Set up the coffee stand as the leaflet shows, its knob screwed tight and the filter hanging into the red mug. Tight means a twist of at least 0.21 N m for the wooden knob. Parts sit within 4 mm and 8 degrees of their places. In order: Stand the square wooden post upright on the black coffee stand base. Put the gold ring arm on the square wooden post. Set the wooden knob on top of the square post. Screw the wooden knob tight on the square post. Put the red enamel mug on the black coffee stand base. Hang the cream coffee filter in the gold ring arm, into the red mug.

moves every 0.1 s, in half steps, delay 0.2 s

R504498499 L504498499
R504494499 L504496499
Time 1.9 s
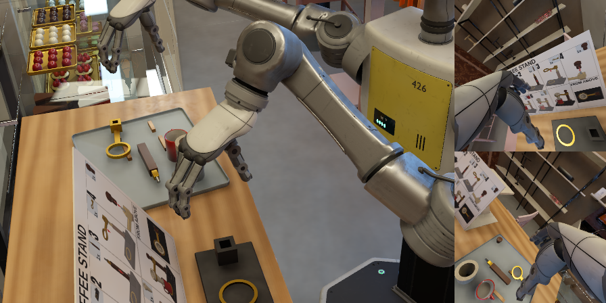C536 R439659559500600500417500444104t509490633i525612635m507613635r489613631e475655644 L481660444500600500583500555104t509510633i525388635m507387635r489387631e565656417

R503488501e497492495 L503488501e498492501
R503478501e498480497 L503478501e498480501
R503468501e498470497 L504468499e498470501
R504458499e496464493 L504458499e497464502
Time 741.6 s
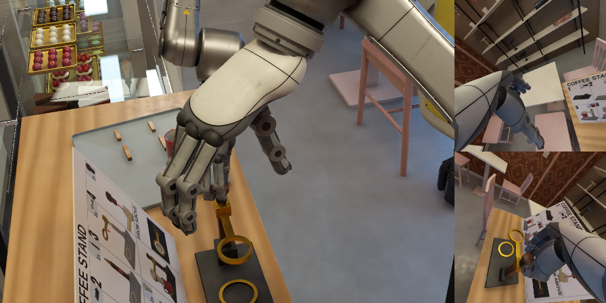C536 R483680471500600500473500404026t515529634i525572635m507571635r489543571e485583568 L491603375500600500583500556104t509510633i525388635m507387635r489387631e575600347

Rt501509498i500499499m500497498r500500499
Rt501513497i500497499m500495498r500500497
Rt501511497
Rt501512497i499496499m499493498r500500497
Rt501513497i499495499m499492497r500500497
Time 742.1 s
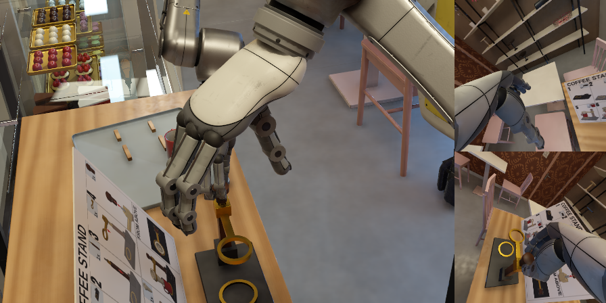C536 R483680471500600500473500404023t515531634i526570635m507570635r489543569e485583568 L491603375500600500583500556104t509510633i525388635m507387635r489387631e575600347

Rt501516496i499494499m499491497r500500497
Rt501516496r500500497
Rt501516496r500501497
Rt500508498i500497499m500496498r500500499
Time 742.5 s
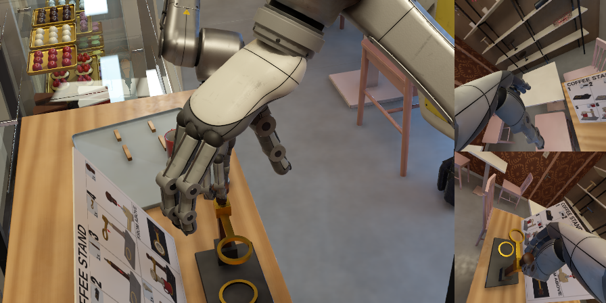C536 R483680471500600500473500404022t515531634i525569635m506569635r489543565e485583568 L491603375500600500583500556104t509510633i525388635m507387635r489387631e575600347

Rt500499500i500500499m501500500r500500502
Ri500501500m500501500
Rm500501500
Rt500500499i500501501m500501500
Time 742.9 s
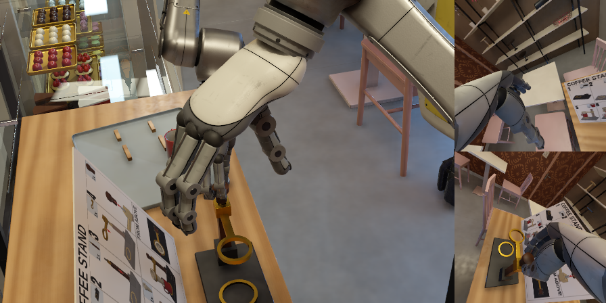C536 R483680471500600500473500404025t515529634i526570635m506570635r489544566e485583568 L491603374500600500583500556104t509510633i525388635m507387635r489387631e575600347

Rt500499500i500502500m500501500
Rt499496500i500504500m500505500
Rt499496500m500504500
Rm500504500r500500501
Rt500499500i500502500m500502500r500500503
Rr500500504
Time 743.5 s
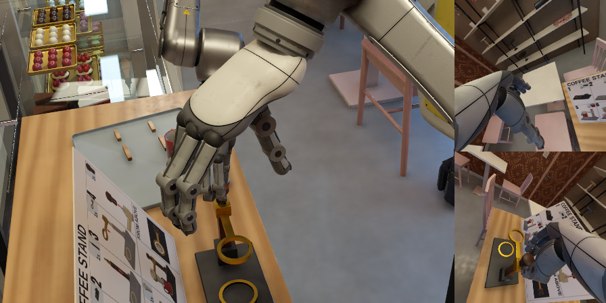C536 R483680471500600500473500404034t514525634i526575635m506575635r489544566e485583568 L491603374500600500583500556104t509510633i525388635m507387635r489387631e575600347

hold
Rr500500502
hold
Rt501503500i500498500m500497500r500500501
Rt501505500i500496500m500495500
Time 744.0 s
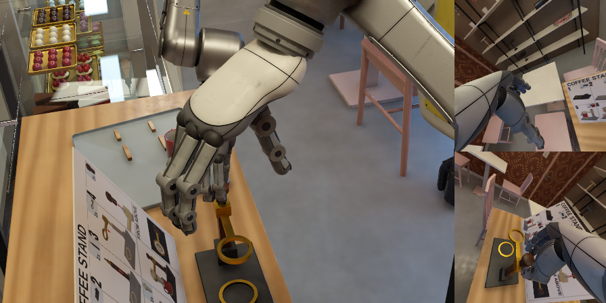C536 R483680471500600500473500404035t514525634i526576635m506576635r489544570e485583568 L491603374500600500583500556104t509510633i525388635m507387635r489387631e575600347

hold
Rt501504500i500496500m500495500
Rt500499500i500496500
Rt500504499i500499500m500498499
Rt501513497i499496499m500495498r500500497
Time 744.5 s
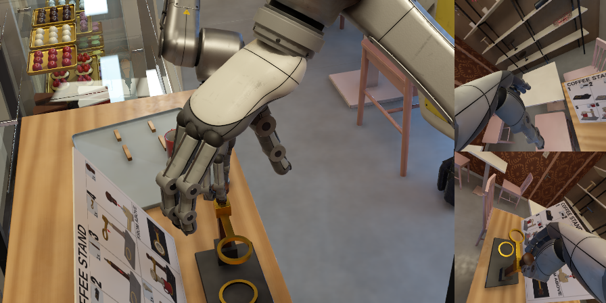C536 R483680471500600500473500404026t515529634i526571635m506571635r489544571e485583568 L491603375500600500583500556104t509510633i525388635m507387635r489387631e575600347

Rt501514497
Rt501513497m500495498r500500497
Rt501514496i499495498m500494497r500500497
Rt501513496r500500497
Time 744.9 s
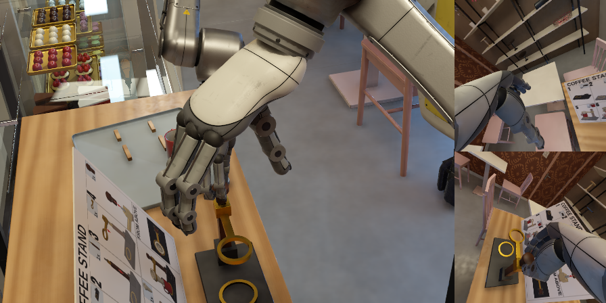C536 R483680471500600500473500404023t515531634i525570635m507570635r489544568e485583568 L491603375500600500583500556104t509510633i525388635m507387635r489387631e575600347

Rt501515496i499493498m500492497r500500497
Rt501515496r500501497
Rt500508498i500496499m500496499r500500499
Rt500501500i500501500m500501500r500500502
Rt500499500
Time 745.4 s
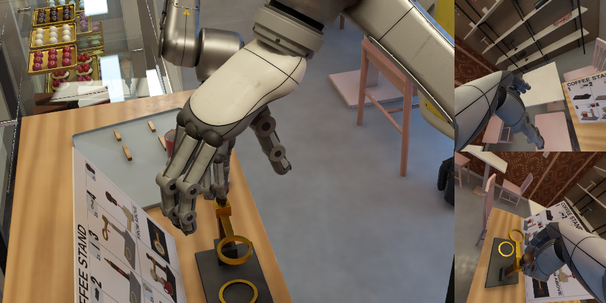C536 R483680471500600500473500404022t515531634i525570635m507570635r489544564e485583568 L491603375500600500583500556104t509510633i525388635m507387635r489387631e575600347

Ri500501500m500501500
Rt500499500i500501500m500501500
Ri500502500m500502500
Rt500497500i500503500m500504500
Rm500503500
hold
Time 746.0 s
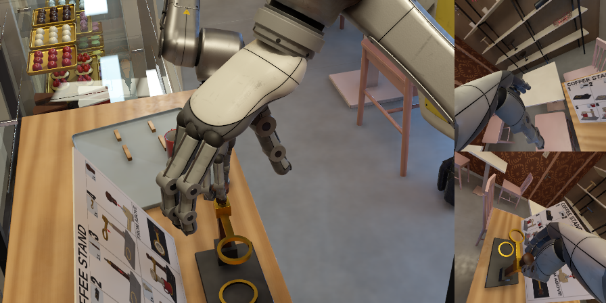C536 R483680471500600500473500404028t515528634i525572635m507572635r489544566e485583568 L491603374500600500583500556104t509510633i525388635m507387635r489387631e575600347

Rt500499500i500501500m500501500r500500502
Rt500499500i500502500m500502500r500499503
Rr500499504
Rt500499500
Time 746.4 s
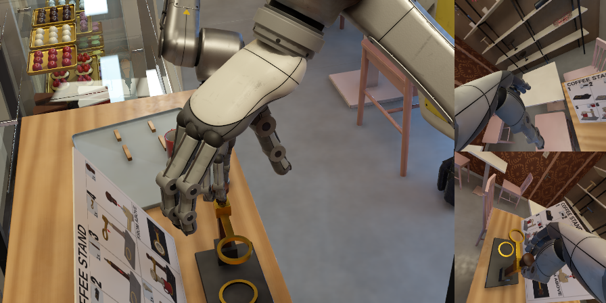C536 R483680471500600500473500404033t515526634i525575635m507575635r489544568e485583568 L491603374500600500583500556104t509510633i525388635m507387635r489387631e575600347

Rr500500502
Rt500503500i500498500m500497500
Rt501504500i500497500m500496500
Rm500496500
Rt501504500i500497500m500496500
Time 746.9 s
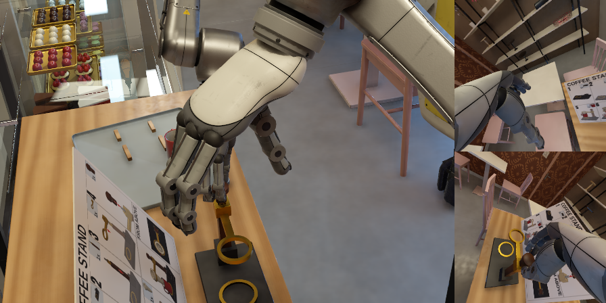C536 R483680471500600500473500404031t515528634i525574635m507574635r489543571e485583568 L491603374500600500583500556104t509510633i525388635m507387635r489387631e575600347

Rm500496500
Rt500498500i500497500
Ri500497501m500501500
Rt500505499i500501500m500498499
Rt501515497i499497499m500494498r500501498
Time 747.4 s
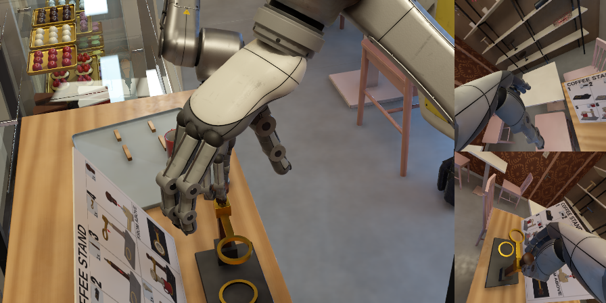C536 R483680471500600500473500404027t515528634i525570635m507571635r489543571e485583568 L491603375500600500583500556104t509510633i525388635m507387635r489387631e575600347

Rt502519495i499495498m500492497r500500497
Rt501510498i500497500m500495499r500500497
Rt501511497i500496499m500494498r500500497
Rt501514496i499495498m499492497r500500497
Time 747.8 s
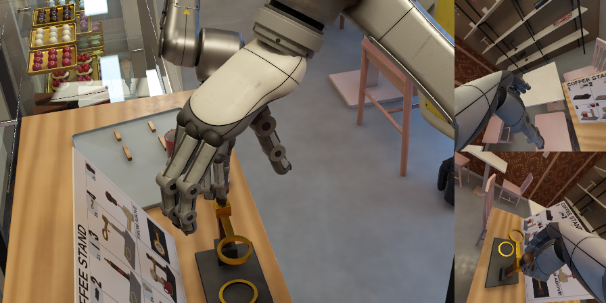C536 R483680471500600500473500404023t515531634i525570635m507570635r489543568e485583568 L491603375500600500583500556104t509510633i525388635m507387635r489387631e575600347

Rt501515496r500500497
Rt501514496r500501497
Rt500507499i500498500m500496499r500500499
Rt500499500i501500500m501500500r500500502
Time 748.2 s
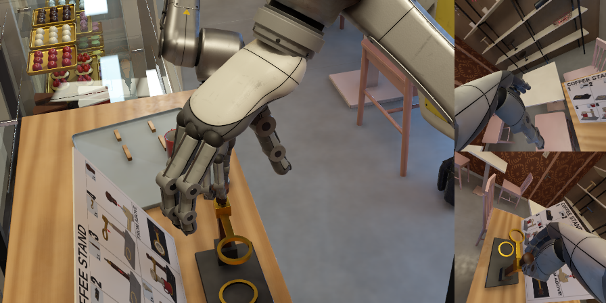C536 R483680471500600500473500404022t515531634i525570634m506569635r489544564e485583568 L491603375500600500583500556104t509510633i525388635m507387635r489387631e575600347

Rm501501500
Ri500501500
Rt500500499i500502500m500501500
Rt500499500m500502500
Rt499497500i500504500m500505500
Rt499497500i500502500m500504500
Ri500502500m500503500
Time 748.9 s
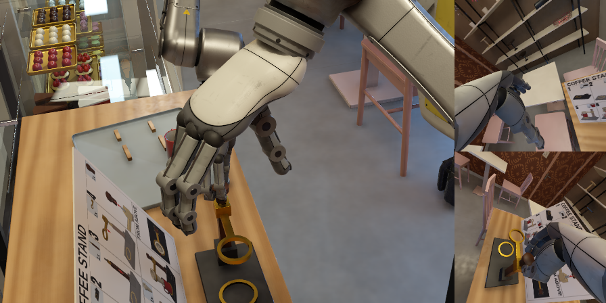C536 R483680471500600500473500404029t515528634i526573635m507573635r489544567e485583568 L491603374500600500583500556104t509510633i525388635m507387635r489387631e575600347

Ri500501500r500500502
Ri500502500m500501500r500500504
hold
hold
Rt500499500i500501500r500500501
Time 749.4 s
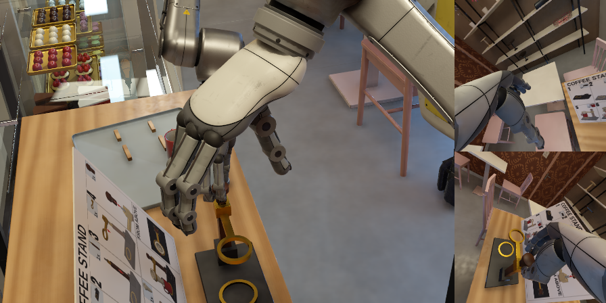C536 R483680471500600500473500404034t515526634i526575635m507576635r489544569e485583568 L491603374500600500583500556104t509510633i525388635m507387635r489387631e575600347

Rt500502501i500499501m500497501
Rt501504501i500497501m500495501
Rm500495500
Rt501505500i500495500m500495499
Rt500503499i500498499m500498499
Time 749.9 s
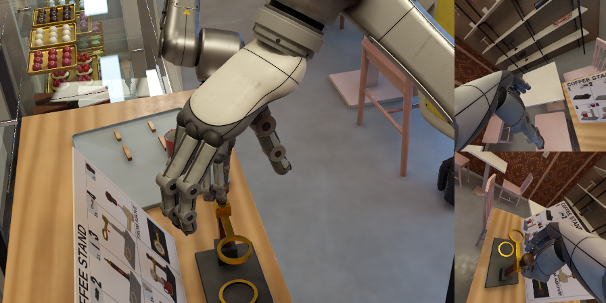C536 R483680471500600500473500404029t515528635i526574636m507572636r489544571e485583568 L491603375500600500583500556104t509510633i525388635m507387635r489387631e575600347

Rt501510497i499496499m500495498r500500499
Rt501517495i499494498m499492497r500500497
Rt501517495
Rt501516496i499494499m499491497r500500497
Rt501515496r500500497
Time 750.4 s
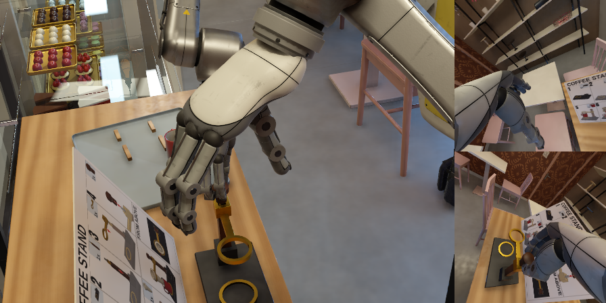C536 R483680471500600500473500404023t515532634i525570635m506570635r489544568e485583568 L491603375500600500583500556104t509510633i525388635m507387635r489387631e575600347

Rt501515495m500492497r500500497
Rt501515496r500500497
Rt500514496m500493497r500501497
Rt500507498i500498499m500497499r500500499
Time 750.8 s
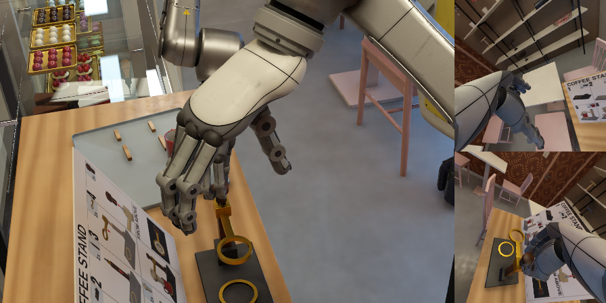C536 R483680471500600500473500404022t515531634i525570635m506569635r489544565e485583568 L491603375500600500583500556104t509510633i525388635m507387635r489387631e575600347

Rt500501500i500501500m499500500r500500502
Rt500499500m500501500
Ri500501500
Ri500501500m500501500
Rt500499500i500502500m500501500
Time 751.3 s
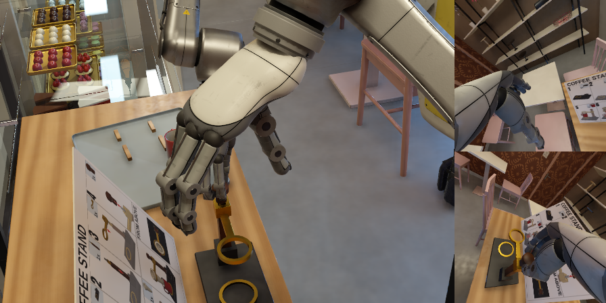C536 R483680471500600500473500404026t515529634i525571635m506571635r489544566e485583568 L491603374500600500583500556104t509510633i525388635m507387635r489387631e575600347

Rt499496500i500505500m500505500
Rt499495500r500499503
Rt499497500r500499504
Rm501502500r500500504
hold
Rr500500502
